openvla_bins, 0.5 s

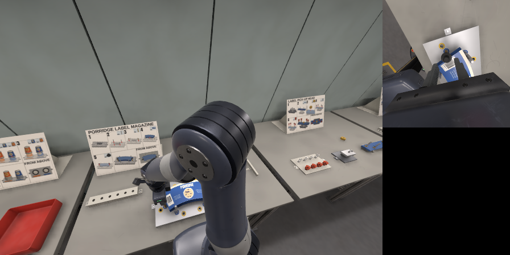R -133 324 591, 0 78 63, -24 -61 75, 40. Base. Head -14 39. Camera 1623, 0 -78 -63

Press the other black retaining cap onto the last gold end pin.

134 109 152 128 128 128 93 128 128 128 128 128
